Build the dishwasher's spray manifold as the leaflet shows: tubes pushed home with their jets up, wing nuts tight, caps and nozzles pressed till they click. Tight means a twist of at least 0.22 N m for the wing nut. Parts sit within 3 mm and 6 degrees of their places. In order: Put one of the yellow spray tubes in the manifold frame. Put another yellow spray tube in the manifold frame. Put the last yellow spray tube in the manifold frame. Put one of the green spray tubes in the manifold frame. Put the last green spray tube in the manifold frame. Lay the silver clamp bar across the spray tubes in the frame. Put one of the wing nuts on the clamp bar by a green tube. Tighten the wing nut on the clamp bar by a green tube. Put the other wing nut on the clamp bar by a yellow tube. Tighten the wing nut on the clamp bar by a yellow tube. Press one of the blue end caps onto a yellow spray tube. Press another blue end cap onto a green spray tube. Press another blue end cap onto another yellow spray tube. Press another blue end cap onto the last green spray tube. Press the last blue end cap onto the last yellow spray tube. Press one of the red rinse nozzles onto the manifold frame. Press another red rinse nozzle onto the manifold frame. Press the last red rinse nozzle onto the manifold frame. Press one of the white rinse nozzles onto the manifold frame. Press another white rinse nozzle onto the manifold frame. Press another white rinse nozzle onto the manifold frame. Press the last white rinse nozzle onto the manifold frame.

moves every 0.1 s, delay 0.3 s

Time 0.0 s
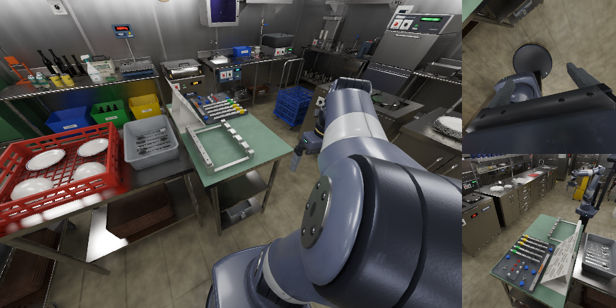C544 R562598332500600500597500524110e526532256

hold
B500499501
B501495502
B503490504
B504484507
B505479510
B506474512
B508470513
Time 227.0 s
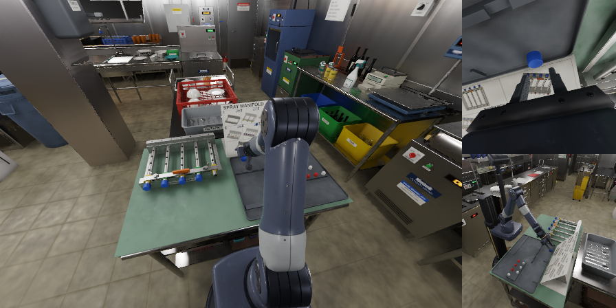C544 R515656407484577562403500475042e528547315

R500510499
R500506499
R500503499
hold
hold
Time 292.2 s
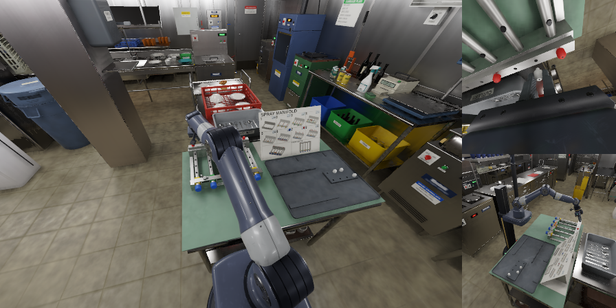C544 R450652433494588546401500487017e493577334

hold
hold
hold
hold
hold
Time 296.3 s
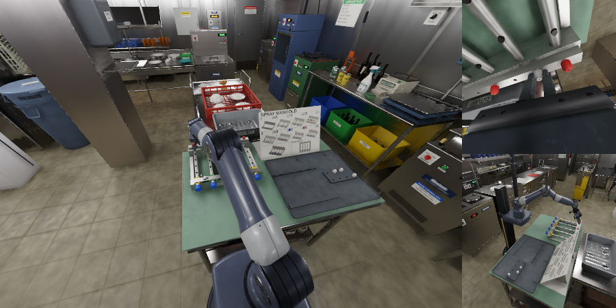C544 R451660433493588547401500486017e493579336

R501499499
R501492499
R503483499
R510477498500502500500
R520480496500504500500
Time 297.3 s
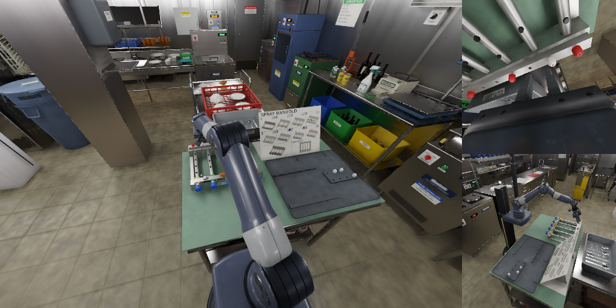C544 R462652431497588547400499494028e497572333

R565503486499514500500
R564504486499513501500
R564504486498513501500
R566503486498514501500
R564502487499514500500
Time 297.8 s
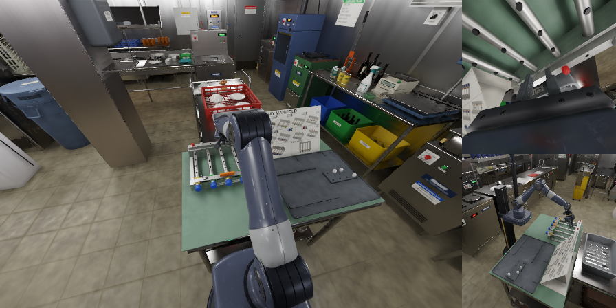C544 R495654426507589545402498518028e511561329

R565503487499514500500
R565504487499513500500
R563504486498513501500
R563504485498514501500
R562504486499514500500
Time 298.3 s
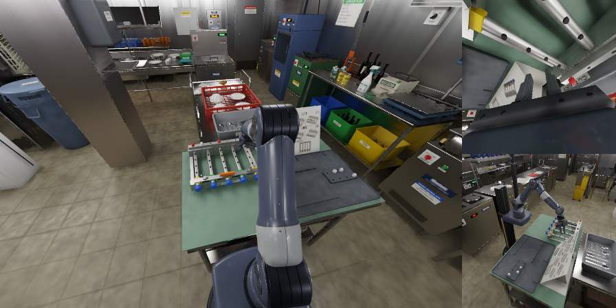C544 R530656419516590540410497543028e525556326

R562505487499513500500
R563505487499513500500
R563503487499514500500
R564503486499514501500
R563503485499514501500
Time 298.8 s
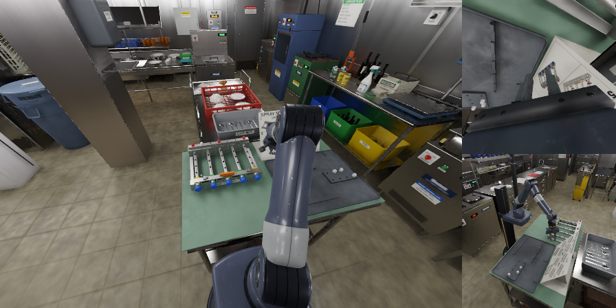C544 R561659413523592533422497562028e539556326

R562503485499513500500
R564503486499513500500
R564504486499514500500
R563504485499514500500
R561504485499513500500
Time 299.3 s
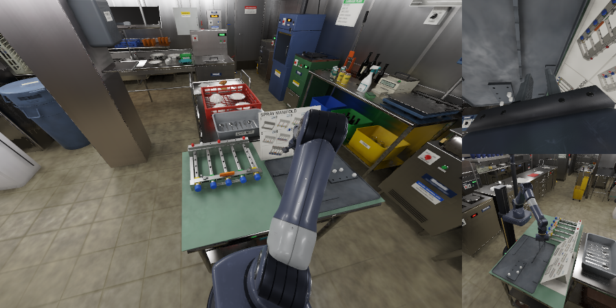C544 R595661407528593525440497580028e554560327

R561503486499513501500
R558503487499513501500
R553503489499512500500
R542504491499509500500
R530506493499506500500
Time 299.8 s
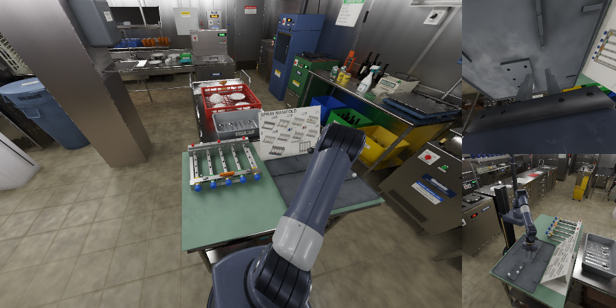C544 R633664399532594514465499593028e570570328

R517508496500504499500
R506509498
R500507499
R499506499
R499505500
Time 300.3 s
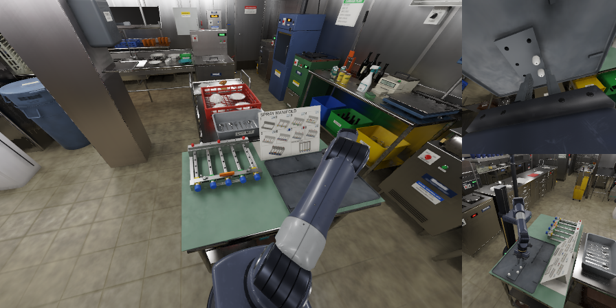C544 R650668396533594508477500597028e581583329

R499505499
hold
hold
hold
hold
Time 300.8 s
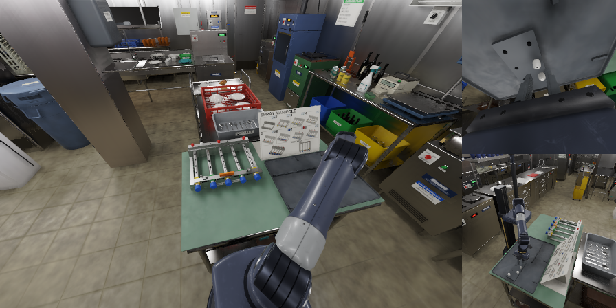C544 R650671396533594508477500597028e582585330

R499499500
R497499500
hold
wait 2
R498507498
R497514498
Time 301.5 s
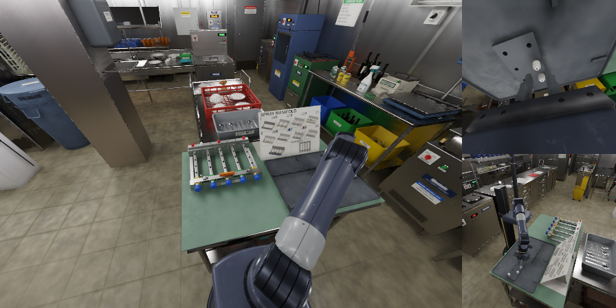C544 R650671396533594508477500597028e582585330

R498515499
R499510499
R499507499
R499505499
R499503499
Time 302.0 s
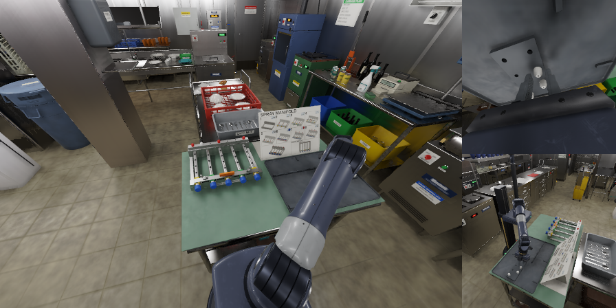C544 R649677396533594508477500597028e582586330

hold
hold
R500499499500500500472
hold
hold
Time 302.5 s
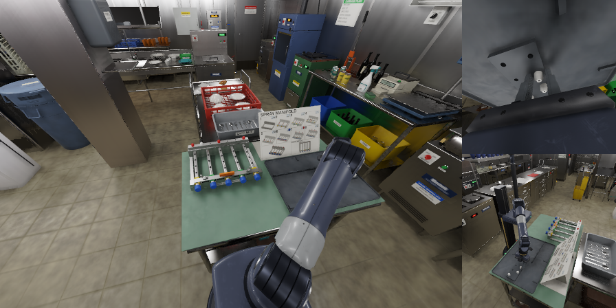C544 R649679396533594508477500597028e582588331

hold
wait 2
R499487499
R498475500
R493467501500499500500
R486466503500497500500
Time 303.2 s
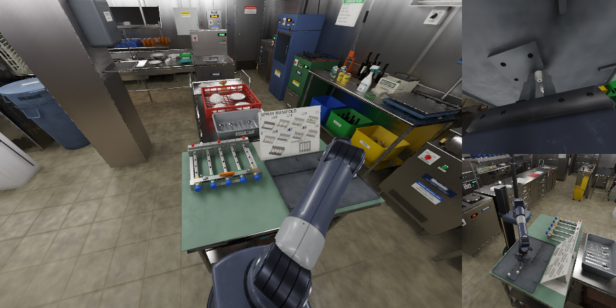C544 R649679396533594508477500597017e582588331

R474472505500495500500
R462481508500493500500
R450489511500490500500
R441493513500489501500
R438495514499488501500
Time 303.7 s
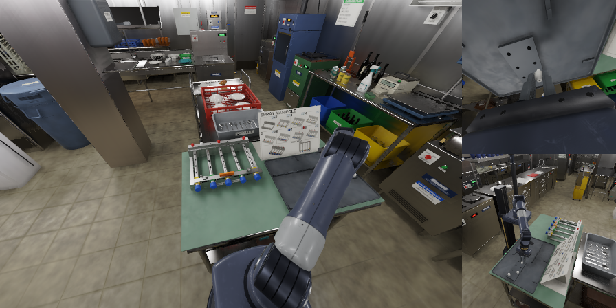C544 R643664397533594510473500596017e577577329

R439495514500488500500
R439495513500488500500
R438495513500487501500
R438495513500487501500
R437495514500488500500
